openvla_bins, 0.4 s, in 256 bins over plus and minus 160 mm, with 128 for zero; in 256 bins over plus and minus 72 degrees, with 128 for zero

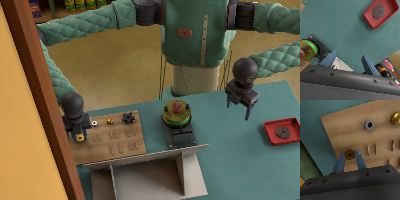R -284 151 1860, 3 66 75, 98 -15 9, 31. L 328 39 1695, 4 66 75, 68 53 -50, 75. Camera 1514, -4 -66 -75

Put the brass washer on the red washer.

127 118 116 128 128 128 60 128 128 128 128 128 128 175
